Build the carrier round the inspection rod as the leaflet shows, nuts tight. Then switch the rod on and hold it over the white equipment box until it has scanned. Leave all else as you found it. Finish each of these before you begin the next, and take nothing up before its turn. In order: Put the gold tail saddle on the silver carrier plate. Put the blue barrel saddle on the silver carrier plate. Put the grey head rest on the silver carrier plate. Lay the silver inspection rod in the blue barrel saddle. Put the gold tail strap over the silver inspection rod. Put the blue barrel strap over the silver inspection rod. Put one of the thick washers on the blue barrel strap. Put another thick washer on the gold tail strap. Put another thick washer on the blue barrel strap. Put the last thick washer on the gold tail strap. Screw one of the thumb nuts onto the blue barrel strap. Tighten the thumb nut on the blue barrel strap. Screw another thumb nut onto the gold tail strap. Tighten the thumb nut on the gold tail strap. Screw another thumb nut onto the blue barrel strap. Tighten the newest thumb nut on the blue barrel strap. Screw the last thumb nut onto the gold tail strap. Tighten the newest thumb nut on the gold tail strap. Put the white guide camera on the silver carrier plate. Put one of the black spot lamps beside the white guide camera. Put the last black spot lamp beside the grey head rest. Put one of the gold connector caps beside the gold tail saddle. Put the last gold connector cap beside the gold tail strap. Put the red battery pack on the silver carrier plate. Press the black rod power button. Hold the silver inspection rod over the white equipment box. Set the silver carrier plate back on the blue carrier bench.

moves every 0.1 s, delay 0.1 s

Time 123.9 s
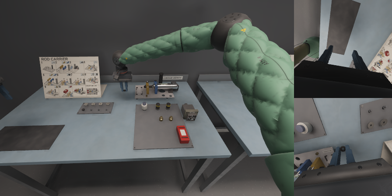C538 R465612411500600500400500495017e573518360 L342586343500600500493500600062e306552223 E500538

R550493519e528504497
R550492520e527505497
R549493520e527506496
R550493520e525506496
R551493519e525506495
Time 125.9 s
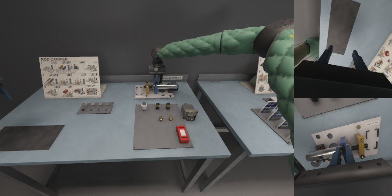C538 R517612434500600500400500495017e610521353 L341586343500600500493500600062e306552223 E500538

R501504499
R501504499
R501503499
R501503499
R501504498
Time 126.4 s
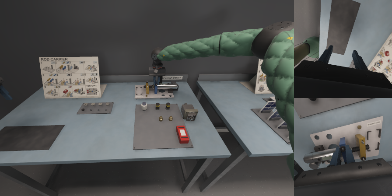C538 R517615434500600500400500495017e609523353 L341586343500600500493500600062e306552223 E500538

R501504498
R501502499
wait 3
R501499499
hold
hold
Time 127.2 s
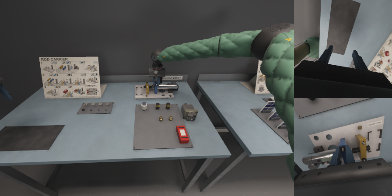C538 R517616434500600500400500495017e609524354 L341586343500600500493500600062e306552223 E500538

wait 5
R501499499500500500515
hold
R501500499
hold
hold
hold
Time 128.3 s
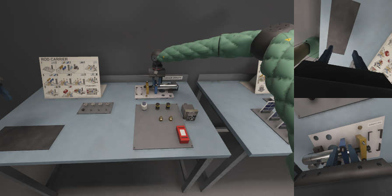C538 R517617434500600500400500495032e609524354 L341586343500600500493500600062e306552223 E500538

R501496498
R500488498
R496480497500500500503
R483479492
R469484486
R458492483e468497510
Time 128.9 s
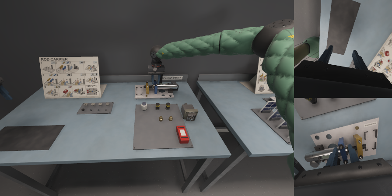C538 R514611432500600500400500495032e608521353 L341586343500600500493500600062e306552223 E500538

R454500481e465500511
R454505481e463504512
R454505481e463505511
R453504480e460505511
R454504479e460506510
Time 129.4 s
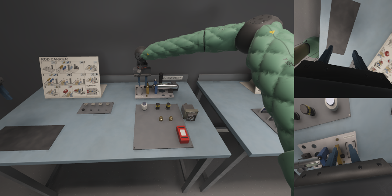C538 R489611423500600500400500495035e593519357 L341586343500600500493500600062e306552223 E500538

R454504480e459507509
R453504480e458508508
R452504480e456508507
R453505480
R454504481
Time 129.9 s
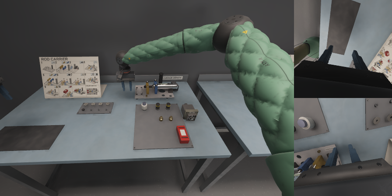C538 R463614412500600500400500495035e573519361 L342586343500600500493500600062e306552223 E500538

R454504480
R455504481e454510502
R454504480e452510500
R453504480e452513499
R454504480e452515498
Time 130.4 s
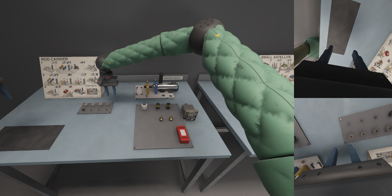C538 R438617402500600500400500495035e552522361 L342586343500600500493500600062e307552223 E500538

R453504480e451515496
R455504481e451515494
R454504480
R454504481
R456504481
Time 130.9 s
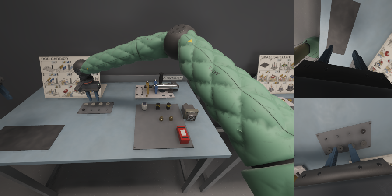C538 R413620392501600500400501495035e530526358 L342586343500600500493500600062e307552223 E500538

R461505483
R475509488
R489512494
R498508498
hold
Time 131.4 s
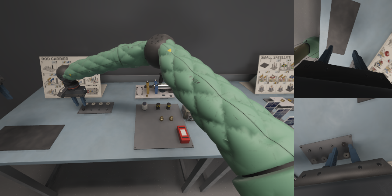C538 R396625385500600500400500495035e514532355 L343586343500600500493500600062e307552224 E500538

hold
hold
R500507500
R500516502e487518498
R501519502e487518498
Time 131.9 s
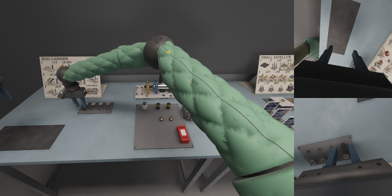C538 R395627385500600500400500495035e514534355 L342585343500600500493500600062e307552224 E500538

R501516501
R501509499
R501502498
hold
R501498499500501500465
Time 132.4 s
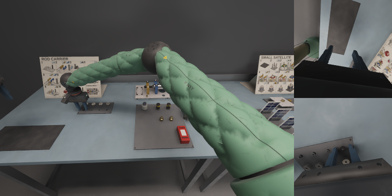C538 R395635386500600500400500495035e512538355 L343586343500600500493500600062e307552223 E500538

hold
hold
hold
hold
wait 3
R501489499
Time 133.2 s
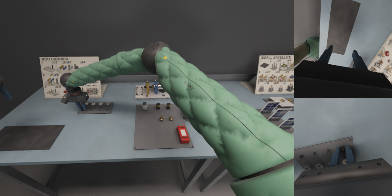C538 R395635386500600500400500496017e512538355 L342586343500600500493500600062e307552223 E500538

R502477499
R508466501
R516461505
R530467512
R542480517
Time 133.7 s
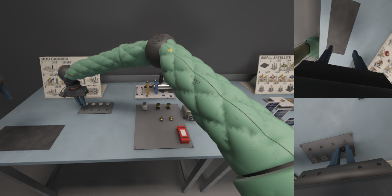C538 R398623387500600500400500495017e517531355 L343586343500600500493500600062e307552223 E500538

R547489520e532495508
R548493520500499500500
R548493519
R548494519
R549494520
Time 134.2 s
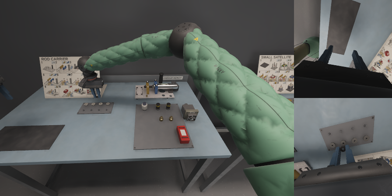C538 R422616398500600500400500494017e539524360 L342586343500600500493500600062e307552223 E500538

R549495520e531501504
R549494520e530499502
R549494520
R548494520
R548494519
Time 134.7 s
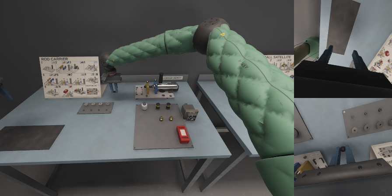C538 R448614409500600500400500495017e560521361 L342586343500600500493500600062e307552223 E500538

R548494519e528504500
R549494520e528502498
R549494520e527504498
R548495519e526507498
R548494519e524507498
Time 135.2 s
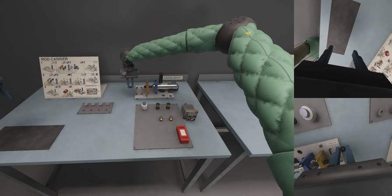C538 R474612421500600500400500494017e580520360 L342586343500600500493500600062e306552223 E500538

R547494519e523506497
R546496520e521507497
R541499517e516510499
R529507511e509512501
R512512504e498513504
